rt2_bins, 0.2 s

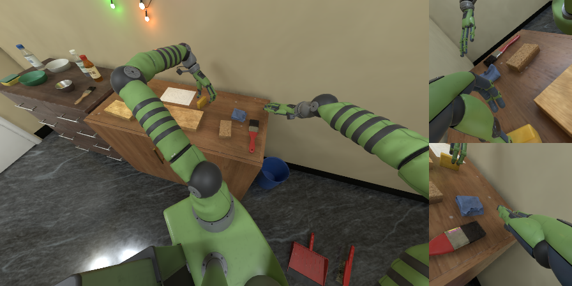R 516 341 867, 1 4 -100, 22 98 4, 31, tips 63 122 85, 27 162 112, 4 173 119. L 287 717 862, 1 -2 -100, -54 84 -2, 74, tips 15 4 144, 24 -85 144, 6 -85 144. Camera 6 67 1412, 27 50 -82, 88 -48 0

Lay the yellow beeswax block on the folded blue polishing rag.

0 128 128 128 128 128 128 189 128 128 128 128 128 128 128 128 128 130 123 123 128 128 122 95 128 128 128 128 128 128 128 128 128
